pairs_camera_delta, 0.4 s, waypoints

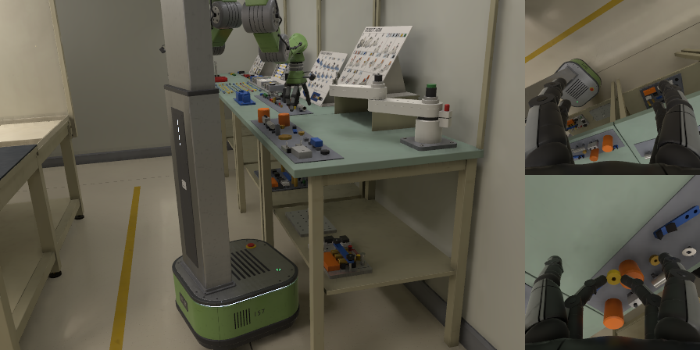R 148 -300 1996, 3 95 31, -55 27 -79, 126, tips 19 -80 145, 18 74 147, -18 20 147, -18 -17 148. L -384 -463 2173, 5 95 30, 27 -30 91, 126, tips 18 74 147, 18 -74 147, -18 -74 147, -18 74 147. Base. Camera 1196, -4 -95 -30

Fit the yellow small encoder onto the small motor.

R: position x=+69 y=+37 z=-26 rotation rx=-0.2 ry=+2.0 rz=+0.0 thumb thumb_x=+0 thumb_y=+1 thumb_z=+0 index index_x=+0 index_y=-1 index_z=+0 middle middle_x=+0 middle_y=-2 middle_z=-1 ring ring_x=+0 ring_y=+3 ring_z=-1 | L: position x=+0 y=+0 z=+0 rotation rx=+0.3 ry=+0.0 rz=+0.4 | base forward=+0 left=+1 turn_left=+0.0
